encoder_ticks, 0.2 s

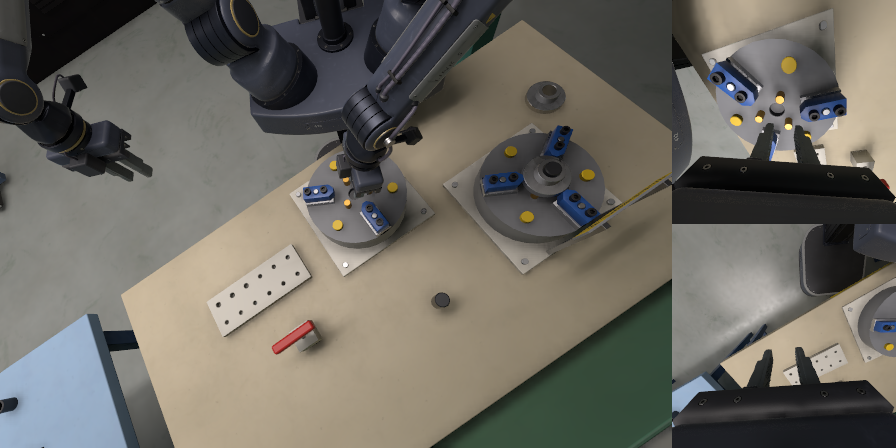R joints 12 -3 -18 111 -20 63 -22, 300 -419 292, 0 1 -100, 1 100 1, 32. L joints -7 43 27 116 -44 37 -18, 358 -11 156, -1 -22 -98, 100 8 -3, 29. Torso joints 589. Base. Camera 638 22 763, -31 -14 -94, 13 97 -19
2189,2013,1843,3312,1820,2764,1796,32,1973,2538,2359,3373,1552,2465,1838,29,589,0,0,2048

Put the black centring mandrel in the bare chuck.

2189,2013,1843,3313,1820,2764,1796,32,2002,2550,2337,3287,1582,2532,1821,56,589,0,0,2048
